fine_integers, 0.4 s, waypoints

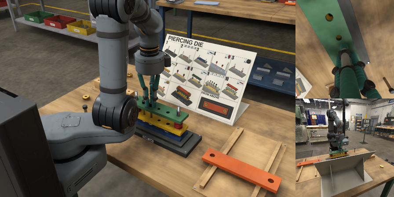R 403 -72 136, 1 0 -100, -95 -32 -1, 15. Base. Camera -294 -560 686, 69 50 -53, 57 -82 -3
40290,-7198,13597,-25443,18323,-39,1469,0,0,0

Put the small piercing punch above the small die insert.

40424,-7282,13594,-25439,18327,-42,2969,-1,-2,0
